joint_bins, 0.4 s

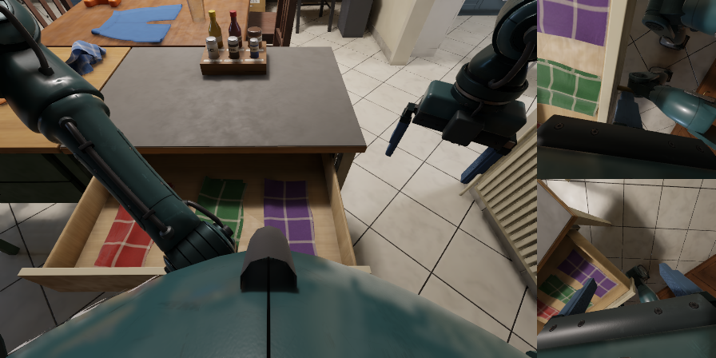R joints 80 64 -69 121 -87 103 -94, 381 -267 871, 0 0 -100, -50 -87 0, 110. L joints 100 12 -130 139 63 -61 42, 219 75 700, 7 0 -100, -100 0 -7, 0. Torso joints 255. Base. Head 0 52. Camera 104 0 1176, 62 0 -79, 0 -100 0

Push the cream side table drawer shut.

128 129 128 129 128 128 127 254 128 128 127 127 126 128 128 0 128 128 128 128 128 128
